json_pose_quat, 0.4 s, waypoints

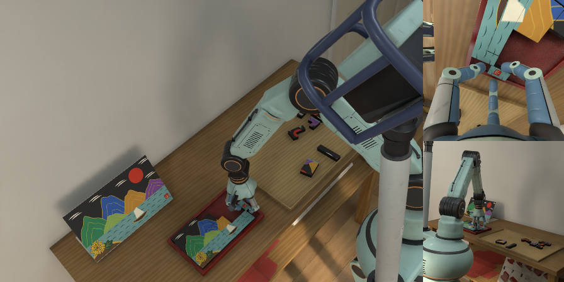R 383 222 41, -4 -4 -100, 99 -9 -4, 33, tips 0 -25 146, 21 12 146, -22 12 147. Base. Camera -226 748 1221, 56 -40 -73, -69 -71 -13
{"arm": {"position": [0.383, 0.222, 0.041], "rotation": [0.001, -0.738, -0.674, 0.029], "gripper": 0.033, "thumb": [0.000, -0.025, 0.146], "index": [0.021, 0.012, 0.146], "middle": [-0.022, 0.012, 0.147]}, "base": [0.000, 0.000, 0.000]}

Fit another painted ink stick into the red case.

{"arm": {"position": [0.386, 0.221, 0.048], "rotation": [-0.014, -0.736, -0.672, 0.080], "middle": [-0.021, 0.012, 0.147]}}
